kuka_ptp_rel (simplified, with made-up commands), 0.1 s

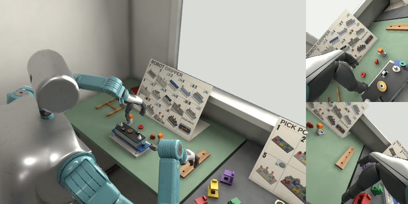R joints 35 35 -14 130 30 -104 33, 488 -255 108, 0 0 -100, 100 0 0, 96, tips 15 -12 123, 21 106 124, 4 106 125. L joints 85 38 -74 113 47 -85 65, 548 124 131, 0 0 -100, -99 10 0, 65, tips 15 -7 124, 21 -86 125, 4 -87 125. Torso joints 233. Base. Camera -133 -735 970, 56 60 -57, 75 -67 3

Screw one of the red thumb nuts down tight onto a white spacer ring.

L: PTP_REL {A1 -0.89, A2 0.92, A3 -0.03, A4 -3.65, A5 1.94, A6 5.33, A7 -7.28}
L: GRIP(65.0)
